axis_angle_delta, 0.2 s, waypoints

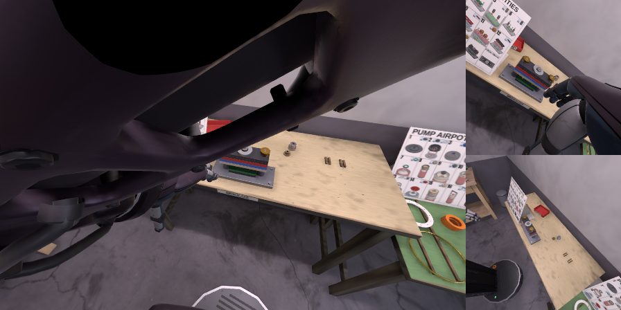R 212 163 322, 0 1 -100, 100 0 0, 81, tips 13 -10 103, 18 89 104, 3 89 105, -11 90 102, -24 88 86. Base. Camera 119 27 563, 63 30 -72, 43 -91 0

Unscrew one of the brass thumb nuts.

position: 0.2 0.4 -0.1; rotation: -0.93 0.37 -0.04 0.1
base: 1.8 3.0 2.2
